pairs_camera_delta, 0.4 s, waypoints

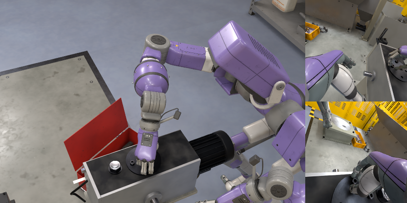R -12 213 1267, -5 69 72, -19 70 -69, 17, tips 16 30 124, 25 63 125, 6 62 124, -10 43 56. L 179 275 1168, -41 0 91, 69 -66 31, 96, tips 15 12 123, 21 -106 124, 4 -106 125, -13 -107 122. Camera 1690, 4 -70 -71

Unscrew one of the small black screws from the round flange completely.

R: position x=+2 y=+0 z=+0 rotation rx=-2.4 ry=+32.4 rz=+32.5 grip=+1 thumb thumb_x=+0 thumb_y=+1 thumb_z=+0 index index_x=-1 index_y=+1 index_z=+0 middle middle_x=+0 middle_y=+0 middle_z=+0 ring ring_x=+0 ring_y=-1 ring_z=+0 | L: position x=+0 y=+0 z=+0 rotation rx=-0.1 ry=-0.1 rz=+0.0
